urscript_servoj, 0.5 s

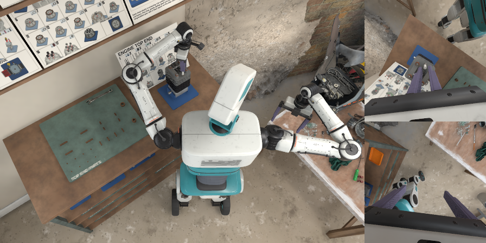R joints 74 109 -57 135 -63 105 -119, 196 -388 179, -18 10 -98, -50 -87 0, 128. L joints 120 30 -94 83 -66 103 -48, 474 150 304, 0 0 -100, -97 24 0, 20. Torso joints 403. Base. Camera -430 190 1465, 45 -2 -89, -1 -100 2
servoj([1.2891, 1.8943, -0.9923, 2.3518, -1.1048, 1.8291, -2.0770]) # right
rq_move(0) # right
servoj([2.0864, 0.5220, -1.6372, 1.4524, -1.1465, 1.8056, -0.8446]) # left
rq_move(215) # left
set_torso([0.403])
set_base([0.000, 0.000, 0.0000])

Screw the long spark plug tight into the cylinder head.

servoj([1.2883, 1.8943, -0.9939, 2.3518, -1.1063, 1.8275, -2.0775]) # right
servoj([2.1650, 0.4832, -1.5890, 1.6777, -1.0185, 1.7595, -0.5687]) # left
rq_move(111) # left
set_base([0.000, 0.000, 0.0002])
